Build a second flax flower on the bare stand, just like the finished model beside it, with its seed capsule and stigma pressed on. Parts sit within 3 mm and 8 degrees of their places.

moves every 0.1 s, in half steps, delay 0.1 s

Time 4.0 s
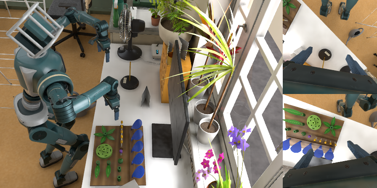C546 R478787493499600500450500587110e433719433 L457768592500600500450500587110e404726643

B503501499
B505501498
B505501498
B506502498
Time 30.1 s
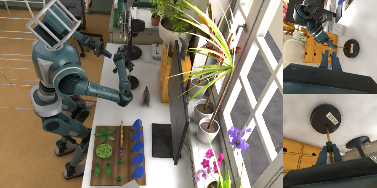C546 R501811615533582547418500558019e493783517 L466794626585524452479597512011e355769689

hold
hold
R500502500
R502506499
R500510497
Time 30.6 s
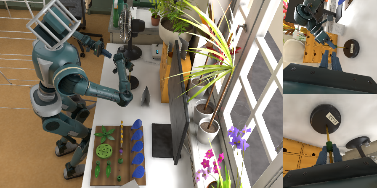C546 R501811615533582547418500558019e493783517 L466794626585524452479597512011e355769689

R499514498
R500518500e494514499
R500522500
R500526500
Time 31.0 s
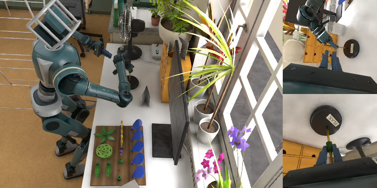C546 R501814615533582547418500558019e492785516 L466794626585524452479597512011e355770689

R498528501
R498530501
R500530500
R500534500
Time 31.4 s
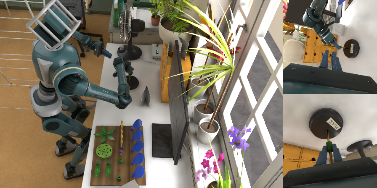C546 R501820615533582547418500558019e491788516 L466794626585524452479597512011e355770689

R500534500
R498532501
R500530500
R500526500
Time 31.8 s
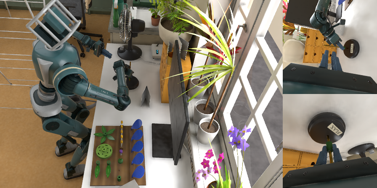C546 R501827615533582547418500558019e490791515 L466794626585524452479597512011e355770689

R502522499
R502518499
R502516499
R500512500
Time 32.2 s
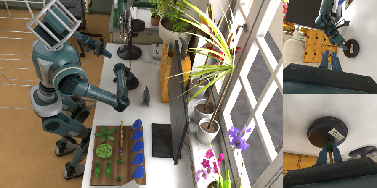C546 R501832615533582547418500558019e489793515 L466794626585524452479597512011e355770689

R500508500
R500504500
hold
hold
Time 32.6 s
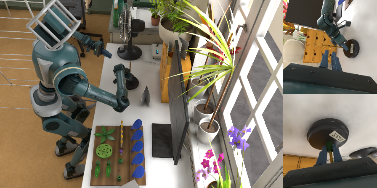C546 R501834615533582547418500558019e488793514 L466794626585524452479597512011e355770689

R500500500500500500515
R500500500500500500513
hold
hold
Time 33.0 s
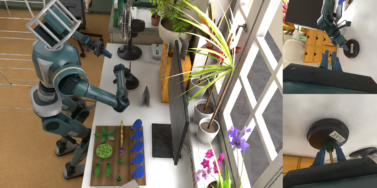C546 R501834615533582547418500558032e488793514 L466794626585524452479597512011e355770689

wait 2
R498496497
R495488494
R492480489e500498490
R489472486
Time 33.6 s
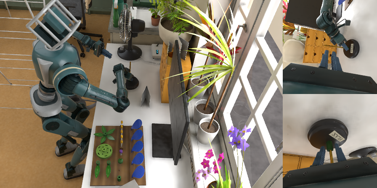C546 R500833614533582547418500558032e488793514 L466794626585524452479597512011e355770689

R482462479
R478454471
R476444465
R476436458498502501500
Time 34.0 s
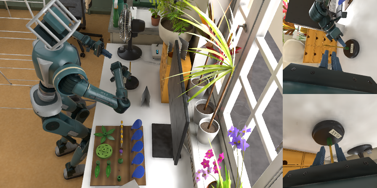C546 R496824609533582547418500558032e490791510 L466794626585524452479597512011e355769689

R484436442497510502500
R494442425497518502500e506480458
R509458418495526504500
R522472416495530506500
